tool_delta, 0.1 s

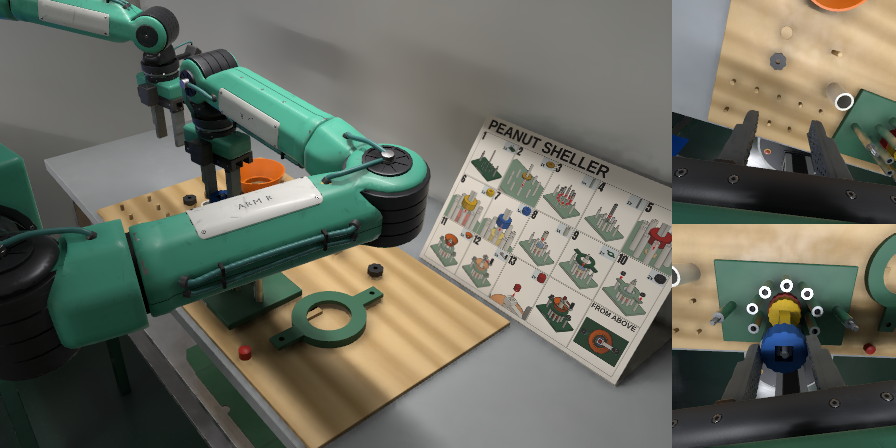R -185 536 913, 0 100 0, 78 0 -62, 45. L -323 533 1143, 0 100 -1, 75 -1 -66, 51. Camera 723, 1 54 84, 100 -1 0

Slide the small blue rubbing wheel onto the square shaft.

R500500506500500500494
